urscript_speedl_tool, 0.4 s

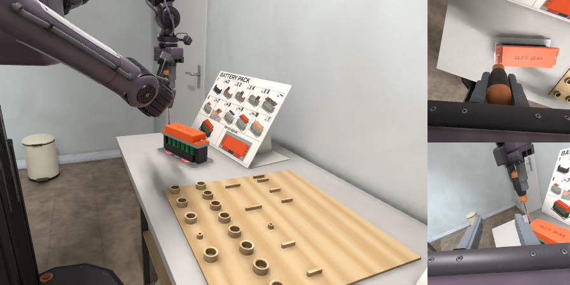R -173 137 795, -25 9 96, 94 26 22, 52. L -148 148 990, 1 100 -1, 67 -1 -74, 29. Base. Camera 389, 2 34 94, 100 -5 0

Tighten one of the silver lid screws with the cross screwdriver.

speedl(in_tool([0.000, 0.000, 0.000, 0.00, 0.00, 0.00]), a=5) # right
rq_move(135) # right
speedl(in_tool([-0.001, -0.001, 0.001, 0.01, 0.02, -2.14]), a=5) # left
rq_move(255) # left
set_base([0.000, 0.000, 0.000])
